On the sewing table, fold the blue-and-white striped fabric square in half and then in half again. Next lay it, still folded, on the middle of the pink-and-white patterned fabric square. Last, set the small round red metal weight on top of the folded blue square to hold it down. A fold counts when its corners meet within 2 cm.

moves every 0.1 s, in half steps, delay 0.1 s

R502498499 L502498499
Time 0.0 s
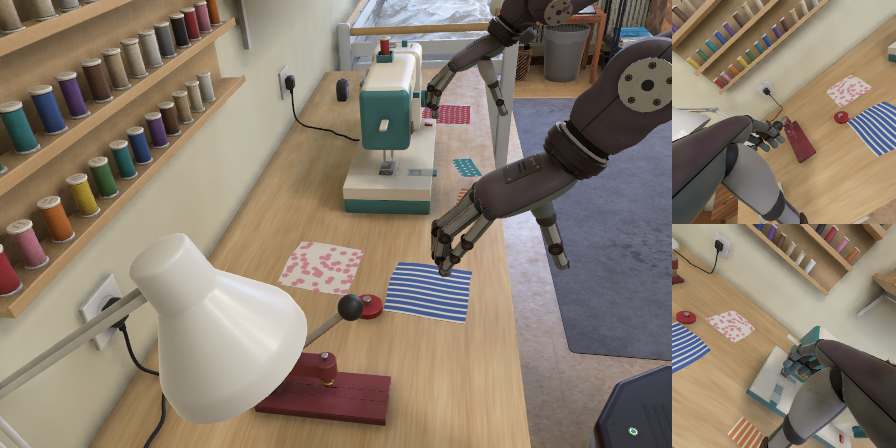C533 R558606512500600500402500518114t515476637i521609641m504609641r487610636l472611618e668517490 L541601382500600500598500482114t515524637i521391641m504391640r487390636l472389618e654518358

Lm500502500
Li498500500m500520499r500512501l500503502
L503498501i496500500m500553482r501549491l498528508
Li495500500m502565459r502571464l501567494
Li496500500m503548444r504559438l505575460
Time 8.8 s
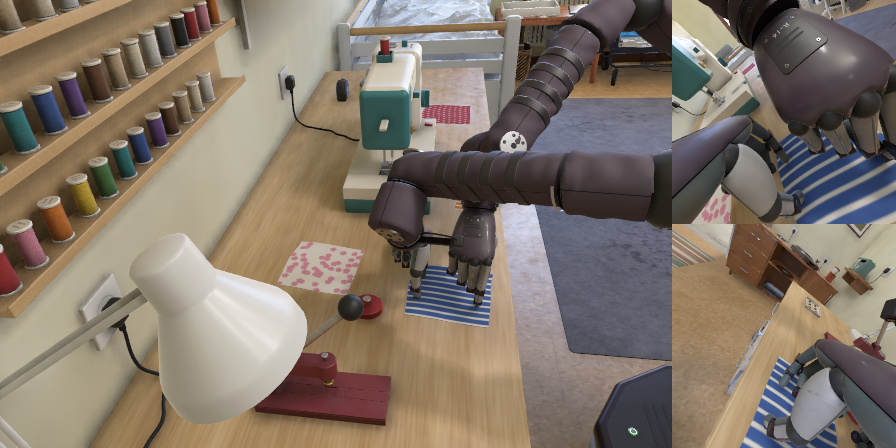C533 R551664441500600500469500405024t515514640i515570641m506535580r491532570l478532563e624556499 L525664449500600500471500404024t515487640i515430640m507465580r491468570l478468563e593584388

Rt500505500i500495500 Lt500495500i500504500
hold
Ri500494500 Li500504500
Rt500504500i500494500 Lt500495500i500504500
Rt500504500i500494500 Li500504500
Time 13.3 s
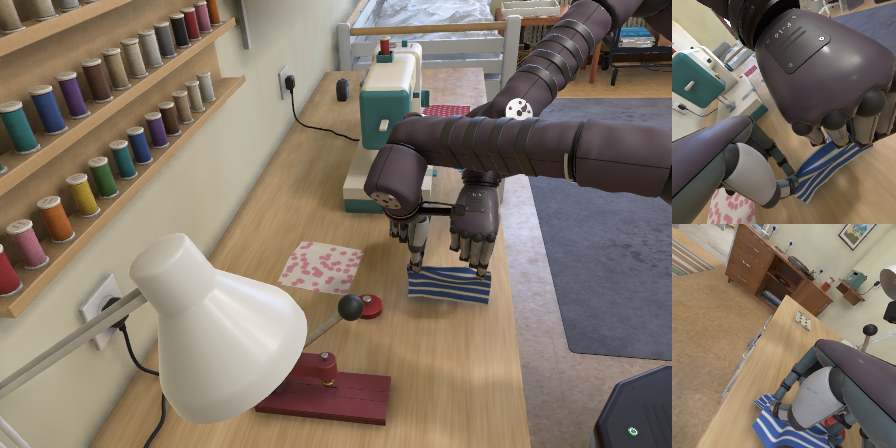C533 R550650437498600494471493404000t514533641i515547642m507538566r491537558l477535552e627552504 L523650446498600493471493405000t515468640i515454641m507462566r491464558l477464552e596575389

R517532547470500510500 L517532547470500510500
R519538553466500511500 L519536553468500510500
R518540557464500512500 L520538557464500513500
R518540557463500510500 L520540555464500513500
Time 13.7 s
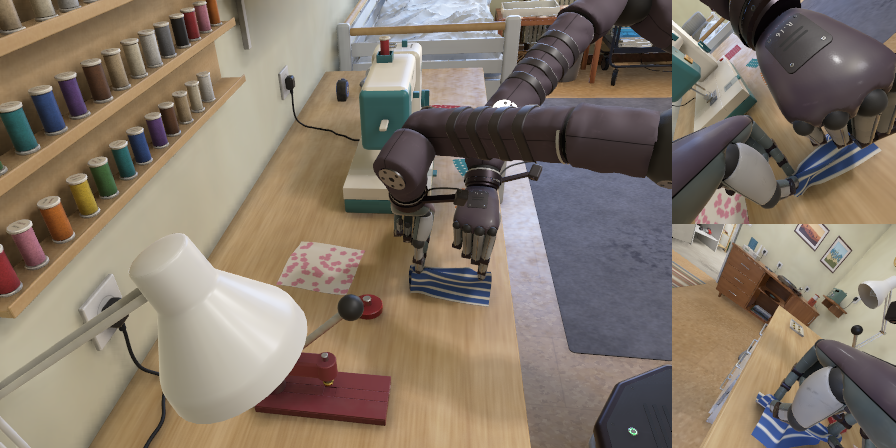C533 R553656444492597475472474407000t514533641i515547642m507538566r491537558l477535552e630563522 L526655453493596475472474408000t515468640i515454641m507462566r491464558l477464552e597575401

R517538553465500509500 L519538553468500512500
R517532545471500509500 L517532545473500509500
R512524538477500507500 L514524537477500507500
R510514526485500505500t501512496i502489495m500499501r500499501l500500501e518548536 L510514526483500505500t501489497i502509496m500501501r500500501l500501501
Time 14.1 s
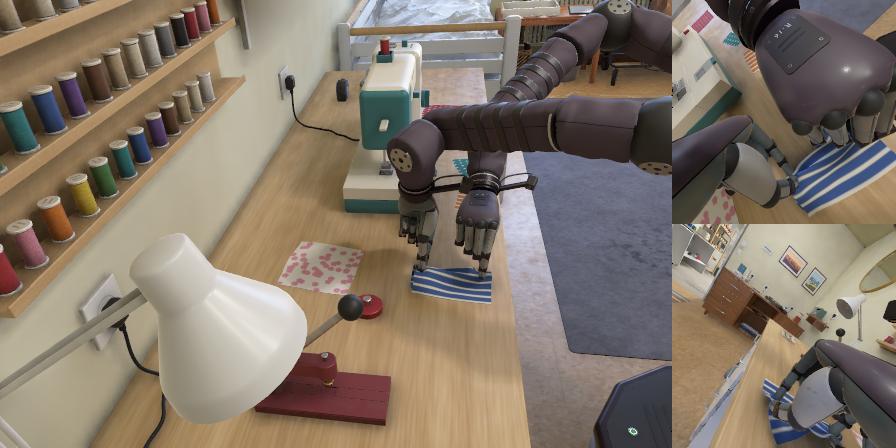C533 R555662453487589457474455414000t514533641i515547642m507538566r491537558l477535552e635578538 L528662461487589457474455414000t515467640i515454641m507462566r491464558l477464552e600580415

Rt501504498i501498497m500500504r500497505l500498505e507526517 L506506513t500497498i500500497m500503504r500502505l501502504
R503502503496500501500t500494499i500508499m500499507r500498506l500499507 Lt500505499i500491499m499501507r500504508l501502506
Rt500491499i500512499m500498507r500497509l500499507 Lt499509499i499488499m499501508r500502507l501504508
Rt500490500i500512500m500499505r500498508l500499506 Lt500510500i500488500r500501507l500502507
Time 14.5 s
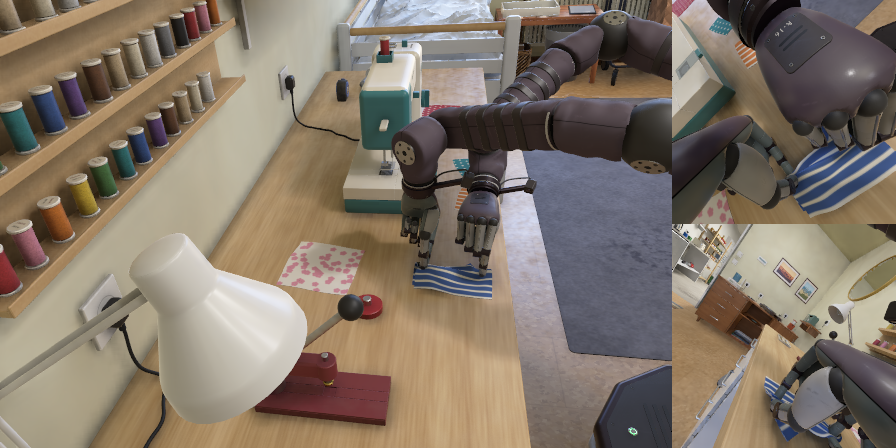C533 R556663455485587452475450417000t515532639i515551640m507537572r491534563l477534557e636582540 L529663463485586452475450417000t515469639i516449640m507464571r491467564l478466557e601581418

Rt500491500i500506500l500498504 Lt500505500i500494500r500501505
Rt500491501i500501500m500500503 L504500499m500500503l500500502
Rt500491501m499499505 Li499498501
R503492501506500498500t500491502m499500503 L504490501506500498500i499498502m500500503
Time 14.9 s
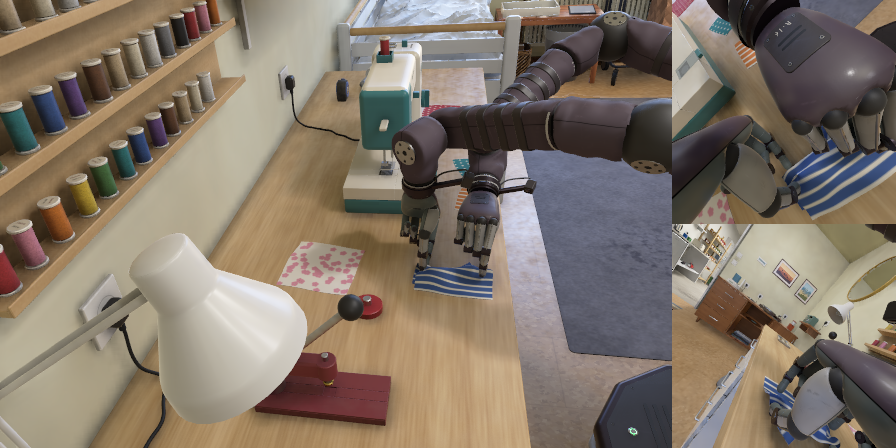C533 R556663455485586452475450417005t515528638i515560641m507536576r491532570l477532562e636582540 L529663463485586452475450417008t515476639i516442639m506465576r491468570l478468563e601581418

R504478507515500495500t500491502m500500502 L504474507513500496500i499497502m500500503
R507456508529500491500t500492502m500500501 L503452510527500491500
R511434507540500487500 L499432509541500489500i500501500
R511426503539500490500t500490499i500512500 L496422482541500489500
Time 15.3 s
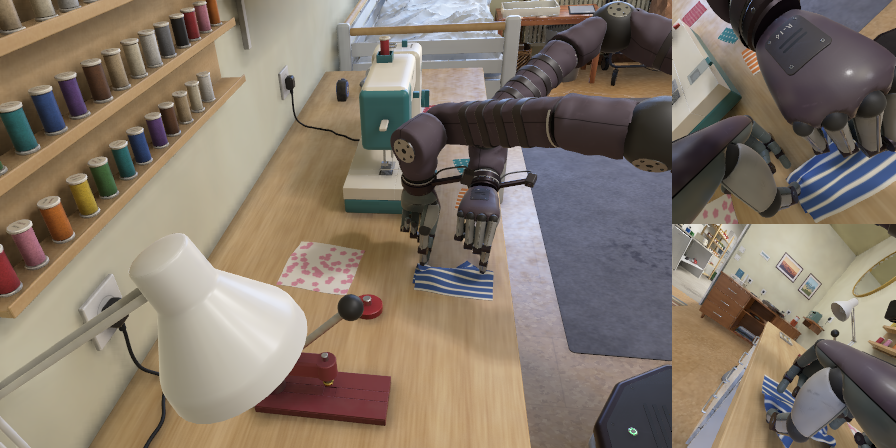C533 R556659457488591461474459412014t515519640i515560641m507535579r491532570l477532562e636568534 L529659466488591461473459413009t515476639i515439641m506465579r491468570l478468563e600578413

R508434499527500493500t500492499 L493420439527500493500i500502499
R502452499513506496500t500495499i500510500 L502424409514488498500e498428389
R497472499505512496500t500499500 L519430402509466501500e519400376
R493486498503522497500 L535436405509448503500
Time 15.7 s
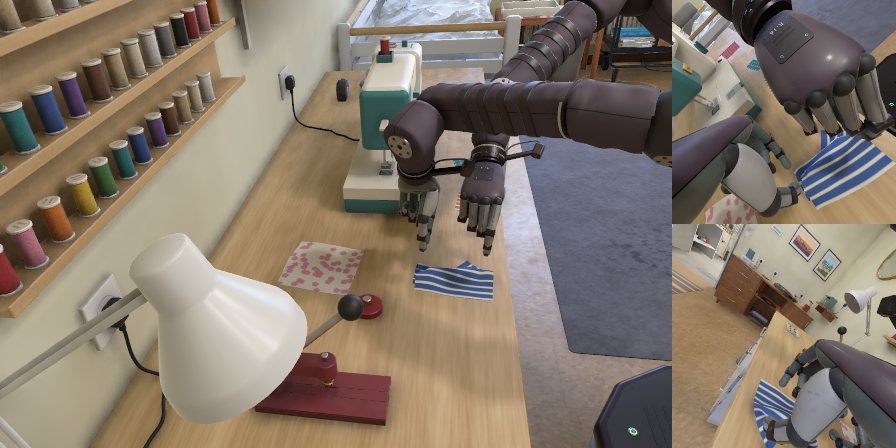C533 R557649458492597476470474408027t515511639i515572641m506535580r491532570l477532562e639555527 L529646457492597475476474407008t515476639i515441641m506465579r491468570l478468563e600565395

R491490497503534495500 L542438407510436505500
R486490496504546492500 L544442408510434505500
R482490495505558490500 L544444408510432505500
R480490496505566490500 L544448408510434505500
